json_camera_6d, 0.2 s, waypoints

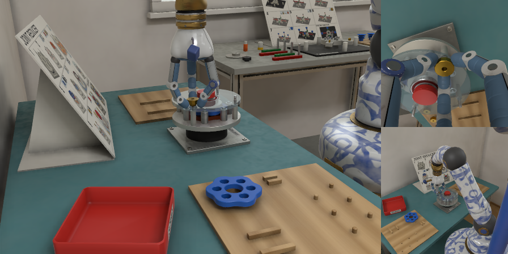R 5 -57 847, 2 93 36, -88 -15 45, 20, tips 0 -18 146, 15 9 146, -16 8 146. Base. Camera 361, -3 -93 -36
{"arm": {"position": [0.005, -0.057, 0.847], "rotation": [-0.470, 0.326, -0.820, -0.882, -0.149, 0.447], "gripper": 0.020, "thumb": [0.000, -0.018, 0.146], "index": [0.015, 0.009, 0.146], "middle": [-0.016, 0.008, 0.146]}, "base": [0.000, 0.000, 0.000]}

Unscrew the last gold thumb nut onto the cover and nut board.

{"arm": {"position": [0.005, -0.057, 0.847], "rotation": [0.039, 0.356, -0.934, -0.999, 0.032, -0.029], "gripper": 0.005, "thumb": [0.000, -0.005, 0.140], "index": [-0.001, -0.002, 0.137], "middle": [0.001, 0.000, 0.137]}, "base": [0.000, 0.000, 0.000]}
